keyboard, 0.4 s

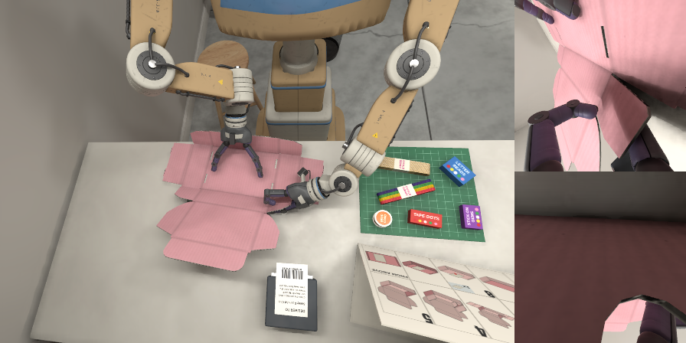R -176 758 283, -13 73 -67, 98 0 -18, 126, tips 0 -76 145, 0 75 146. L -85 747 160, -86 48 -17, 50 82 -28, 0, tips 0 2 147, 0 -11 108. Base. Camera 1573, -14 93 34, 99 15 0

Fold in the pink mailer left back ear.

R> x8 thumb 0 1 1 index 0 -1 1 L> r6 w3 k9 e7 l2 thumb 0 -2 -2
